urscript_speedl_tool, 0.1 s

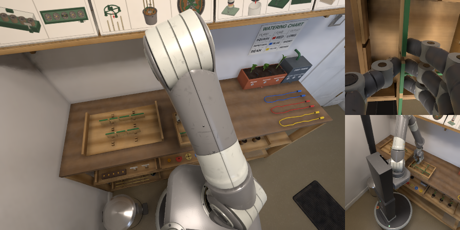R 89 772 451, 11 99 2, 97 -12 21, 0, tips 0 -13 176, 30 10 178, 0 10 178, -30 10 178. Base. Head 5 58. Camera 885, 0 85 53, 100 0 0

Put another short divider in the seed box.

speedl(in_tool([-0.007, -0.002, 0.004, 0.00, 0.00, 0.00]), a=5)
rq_move(255)
set_thumb([0.000, 0.000, 0.000])
set_index([0.000, 0.000, 0.000])
set_middle([0.000, 0.000, 0.000])
set_ring([0.000, 0.000, 0.000])
set_base([0.000, 0.000, 0.00])
set_head([0.00, 0.00])
